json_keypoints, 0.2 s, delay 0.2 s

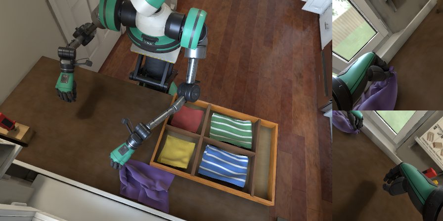R 484 -277 869, 14 2 -99, 98 17 14, 6, tips 15 37 124, 21 58 125, 4 57 125, -12 58 122, -28 60 109. L 704 32 794, 30 -17 -94, -81 47 -35, 0, tips 18 -40 126, 22 -50 126, 4 -45 125, -12 -47 122, -28 -49 109. Base. Camera 876 266 1764, -47 -8 -88, -29 95 7
{"right": {"points": [467.6, -279.7, 987.5, 471.2, -279.0, 866.9, 496.5, -274.5, 870.4], "thumb": [15.3, 36.5, 124.0], "index": [21.2, 57.6, 125.5], "middle": [4.1, 57.4, 125.5], "ring": [-12.4, 58.1, 121.7], "little": [-27.6, 59.7, 109.0]}, "left": {"points": [667.7, 52.2, 906.8, 695.7, 36.3, 790.7, 711.9, 26.8, 797.7], "thumb": [17.5, -39.9, 125.9], "index": [22.1, -50.4, 125.6], "middle": [3.9, -45.5, 124.7], "ring": [-12.2, -47.2, 121.5], "little": [-27.7, -48.5, 109.5]}, "base": [0.0, 0.0, 0.000]}

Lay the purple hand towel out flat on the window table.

{"right": {"points": [468.4, -279.1, 987.2, 471.8, -278.4, 866.5, 497.3, -273.9, 870.1], "thumb": [15.3, 36.3, 124.1], "index": [21.2, 57.7, 125.5], "middle": [4.1, 57.3, 125.5], "ring": [-12.5, 58.0, 121.7]}, "left": {"points": [668.4, 52.8, 906.0, 696.3, 36.8, 790.0, 712.5, 27.4, 796.9], "thumb": [18.4, -73.4, 110.6], "index": [19.6, -34.6, 118.6], "middle": [4.8, -39.2, 121.1], "ring": [-12.2, -47.1, 121.6], "little": [-27.8, -48.5, 109.5]}, "base": [-0.4, -22.2, 0.001]}
